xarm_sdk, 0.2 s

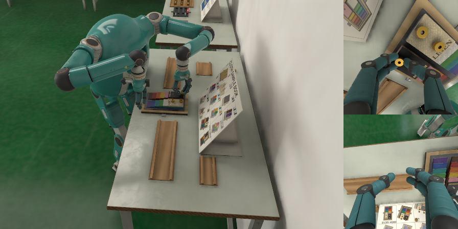R 434 -246 997, 0 1 -100, -57 82 0, 23, tips 0 -21 145, 12 19 146, -12 20 147. L 440 47 909, 0 0 -100, -36 -93 0, 9, tips 0 13 145, 12 -13 146, -12 -13 146. Base. Camera 1231 -956 1813, -50 58 -64, 75 66 1
right.set_servo_cartesian([433.5, -245.9, 997.2, 179.8, 0.4, -145.1])
right.set_gripper_position(158)
right.move_thumb(0.0, -21.0, 145.2)
right.move_index(11.5, 19.3, 146.3)
right.move_middle(-11.5, 19.7, 146.6)
left.set_servo_cartesian([439.5, 46.6, 908.7, 180.0, 0.1, -21.4])
left.set_gripper_position(60)
left.move_thumb(0.0, 13.1, 144.7)
left.move_index(11.5, -13.0, 146.0)
left.move_middle(-11.5, -13.0, 146.1)
base.move(0.0, 0.0, 0.0)

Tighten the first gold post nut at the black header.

right.set_servo_cartesian([433.5, -245.7, 997.4, 179.8, 0.4, -145.1])
right.set_gripper_position(162)
right.move_thumb(0.0, -21.4, 145.3)
right.move_index(11.5, 19.8, 145.9)
right.move_middle(-11.5, 19.6, 146.7)
left.set_servo_cartesian([438.9, 47.3, 908.7, 180.0, 0.1, -46.4])
left.set_gripper_position(0)
left.move_thumb(0.0, 4.1, 140.9)
left.move_index(11.5, -6.7, 143.9)
left.move_middle(-11.5, -7.1, 143.8)
base.move(0.1, -0.2, 0.0)
